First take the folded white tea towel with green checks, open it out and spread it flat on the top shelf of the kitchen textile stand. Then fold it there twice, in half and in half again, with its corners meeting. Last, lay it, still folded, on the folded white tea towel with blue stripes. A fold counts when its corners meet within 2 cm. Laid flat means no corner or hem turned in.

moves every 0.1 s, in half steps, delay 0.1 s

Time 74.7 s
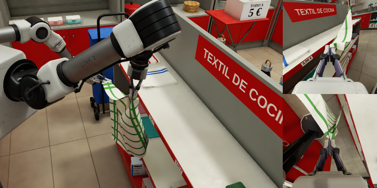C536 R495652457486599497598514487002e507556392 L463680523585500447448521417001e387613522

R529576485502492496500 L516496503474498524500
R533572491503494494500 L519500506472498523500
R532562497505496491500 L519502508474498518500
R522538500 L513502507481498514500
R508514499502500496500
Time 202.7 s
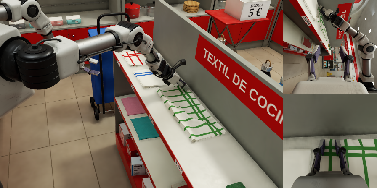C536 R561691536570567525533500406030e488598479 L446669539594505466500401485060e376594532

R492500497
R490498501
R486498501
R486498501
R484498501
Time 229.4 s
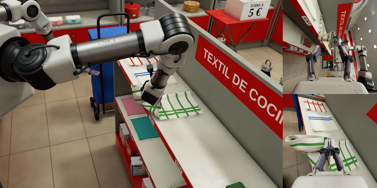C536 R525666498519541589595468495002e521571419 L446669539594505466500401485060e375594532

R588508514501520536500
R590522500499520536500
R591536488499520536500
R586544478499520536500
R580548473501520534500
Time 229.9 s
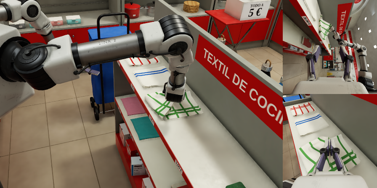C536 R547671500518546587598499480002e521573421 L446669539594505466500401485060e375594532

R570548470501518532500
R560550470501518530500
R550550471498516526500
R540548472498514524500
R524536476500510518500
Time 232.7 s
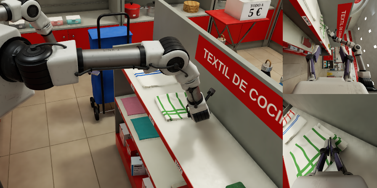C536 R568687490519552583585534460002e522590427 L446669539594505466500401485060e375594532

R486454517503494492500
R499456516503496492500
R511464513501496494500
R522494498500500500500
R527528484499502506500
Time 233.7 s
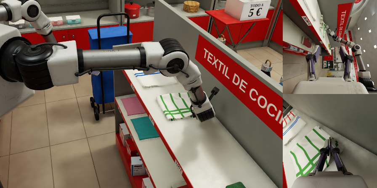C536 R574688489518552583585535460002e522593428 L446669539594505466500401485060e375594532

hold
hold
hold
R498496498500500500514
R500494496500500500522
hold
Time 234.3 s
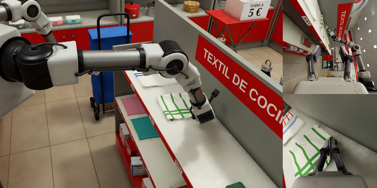C536 R574689488518553583584536459006e521595428 L446669539594505466500401485060e375594532

R500494496
R500494498
R500492498
hold
hold
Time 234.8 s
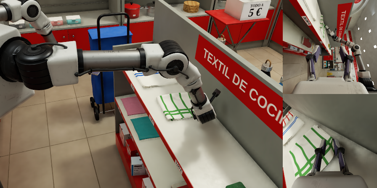C536 R574689488518553583584536459025e522594428 L446669539594505466500401485060e375594532

hold
R505494486
R512490473
R518486456
R519478448498500498504
R511460447493498493500
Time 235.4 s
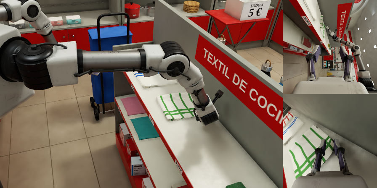C536 R577687482518553583584536459025e523593422 L446669539594505466500401485060e375594532

R498444456489496489500
R490454475491496491500
R491476489495498494500
hold
hold
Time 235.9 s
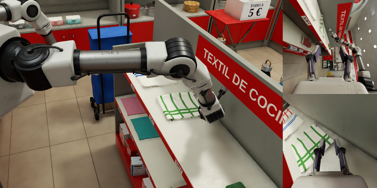C536 R578679475520556580586528458029e524585410 L445669539594505466500401485060e375594532

R498498500
hold
hold
hold
hold
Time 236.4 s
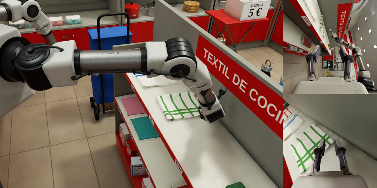C536 R578679475520556580586528458029e524585410 L446669539594505466500401485060e375594532

hold
R484488518495508511503
R467478535488518523505
R456468546484524528500
R454468546482524526503
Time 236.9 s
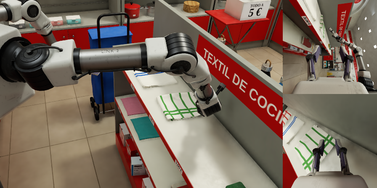C536 R574677480520562576580534451034e524581411 L446669539594505466500401485060e375594532

R454470550480524522500
R455470554476524518503
R453468556471526511500
R451468555470526505504
R452472547474522498500
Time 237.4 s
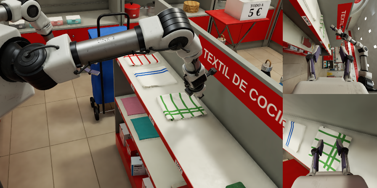C536 R563670494525580555560531426044e519565424 L446669539594505466500401485060e375594532

R457478538479518494500
R463482533483516489503
R459482538482518484500
R452478545482522480503
R448474551486526475500
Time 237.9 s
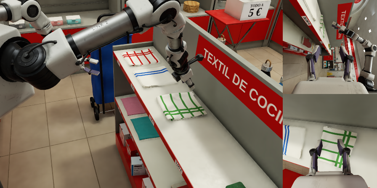C536 R555665504541584536549513414050e508555443 L446669539594505466500401485060e376594532

R449472553491524471500
R450474551497522466500
R454476546503520466500
R466484529504514476500
R483490514503506488503
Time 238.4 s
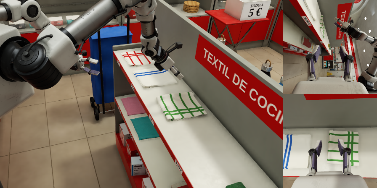C536 R544659516564572525535500406050e493552463 L445669539594505466500401485060e376594532

hold
hold
hold
hold
R496498498
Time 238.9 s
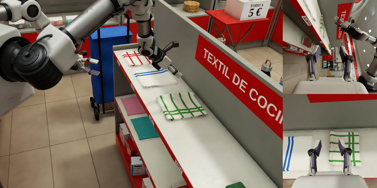C536 R544659516567571524534500406053e489552466 L446669539594505466500401485060e376594532

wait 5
R498498498
hold
hold
hold
R498500496 L498500498
R498510496e500518504 L496510498e498518500
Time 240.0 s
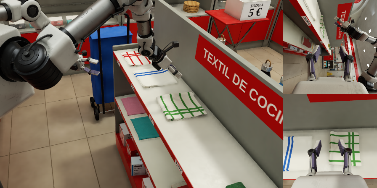C536 R544659516567571524534500406053e490552466 L446669539594505466500401485060e376594532

R498526498e498534504 L496526498e498534500
R496542498e499550506 L496544498e498552500
R496554500e499560508 L498554500e498564500
R498556498e499562508 L498556500e498566500
R498548498e501558506 L498550498e498558500
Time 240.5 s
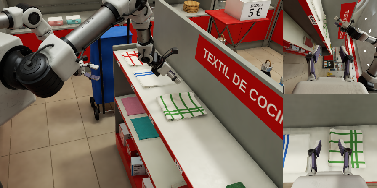C536 R544670516567571524534500406053e490563467 L446680540594505466500401485060e375605532

R498544498e498552504 L496546496e498554500
R496540498e498550504 L496542496e498550500
R496542498e498552504 L496542498e498552500
R496542498e498550504 L498542500e500550500
R498534498e498546502 L498534500e500542500
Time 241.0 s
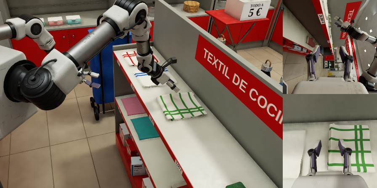C536 R544681516567571524534500406053e490574467 L446691539594505466500401485060e375616532

R498520498e498532500 L498520498e500528500
hold
hold
hold
hold
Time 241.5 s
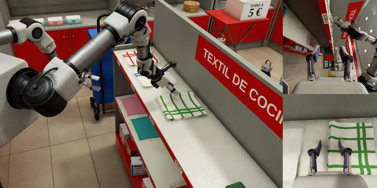C536 R544684516567571524534500406053e490577466 L446694539594505466500401485060e376619532

hold
R498512498500504500500
R498526498
R498530498500504500500
R498524500
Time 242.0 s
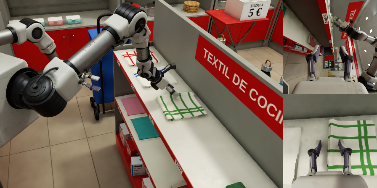C536 R544688516567571523532500405053e490581468 L446694539594505466500401485060e376619532

R498514498
hold
hold
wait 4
R496496500
hold
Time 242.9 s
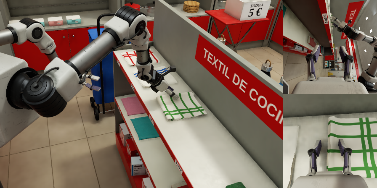C536 R544690516567571522532500405053e490582469 L446694539594505466500401485060e376619532

hold
R498498498
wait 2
R498500498
hold
R498502498500498500500
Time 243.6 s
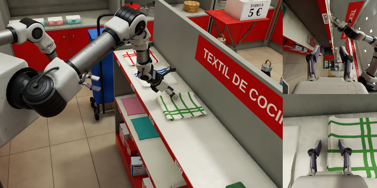C536 R544690516567571522532500405053e490582469 L446694539594505466500401485060e376619532

hold
R496502498
hold
R496502498
hold
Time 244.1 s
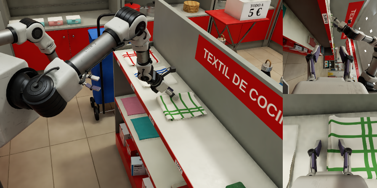C536 R544691516567571523533500405053e490583470 L446694539594505466500401485060e376619532

R498502498
R498502498
R498502498
R498502498
R498504498
R498498498
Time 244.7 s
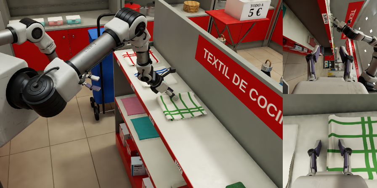C536 R544692516567571523533500405053e490584470 L445694539594505466500401485060e376619532

hold
hold
hold
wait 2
R498498498500500500494
R496500500
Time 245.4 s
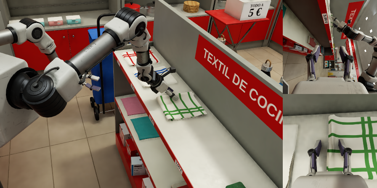C536 R544692516567571523533500405053e490584470 L446694539594505466500401485060e376619532

R496500500502500500488
R496500502
R496502502500500500491
hold
R496502502500500502491
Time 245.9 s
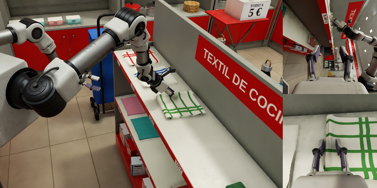C536 R544692517567570523532500405029e489584470 L446694539594505466500401485060e376619532

R496502502
R496502502502500502490
R496502502
R496502502500500500495
R496500502500500500495
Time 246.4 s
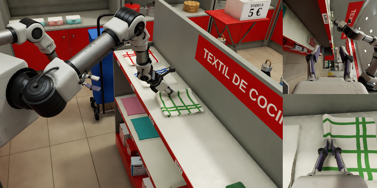C536 R544692518567571523532500405011e489584471 L446694539594505466500401485060e376619532

hold
R496500500
R496500500
hold
hold
R494500503500500500509
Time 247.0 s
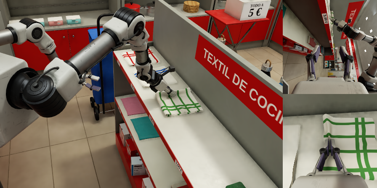C536 R543692518567571523532500405003e488584471 L446694539594505466500401485060e376619532

R493500507498500500521
R491500511
R491500513500500500522
R493500513498500500500
R493502513496500500511
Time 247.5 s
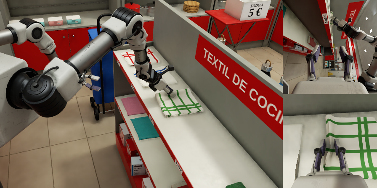C536 R542692521567571523532500405036e487584473 L445694539594505466500401485060e376619532

R493502513496500498500
R495502512494500497500
R495502509494500497500
R497504506494500499500
hold
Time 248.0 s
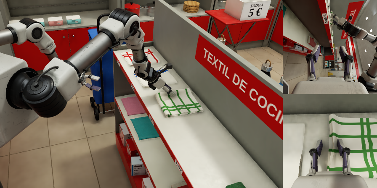C536 R541692524568571519532495405046e484586476 L446694539594505466500401485060e376619532

hold
hold
hold
hold
R497506494498500500493
R499506492498500498485
